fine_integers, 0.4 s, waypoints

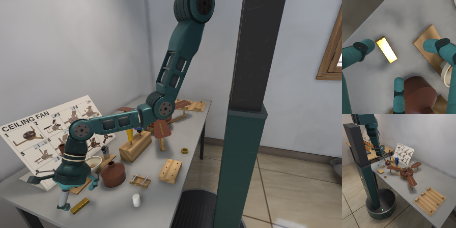R 396 362 789, 34 -5 -94, 33 -93 17, 82, tips 0 -49 152, 43 25 152, -42 24 152. Base. Camera -65 596 1249, 34 -85 -41, -93 -36 -3
39557,36214,78900,29368,5469,4974,8154,0,-4921,15228,4255,2456,15231,-4232,2444,15219,0,0,0

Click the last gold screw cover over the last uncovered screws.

40070,36384,76667,29392,4707,4887,8231,0,-4928,15225,4266,2505,15234,-4244,2493,15222,0,-2,2
